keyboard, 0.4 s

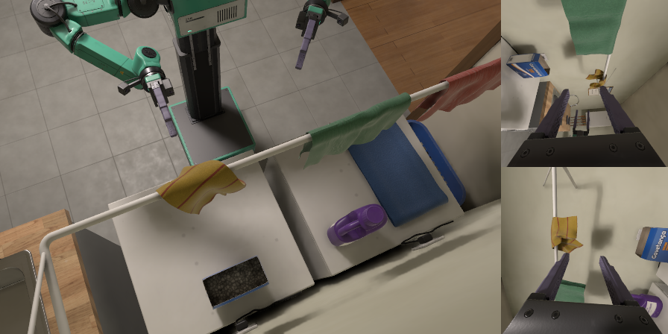R -155 858 419, 38 -14 -92, 6 99 -13, 59. L 183 823 611, -29 0 -96, 0 -100 0, 60. Camera 2245, 5 94 34, 100 -6 0

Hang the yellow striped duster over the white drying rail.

R> s1
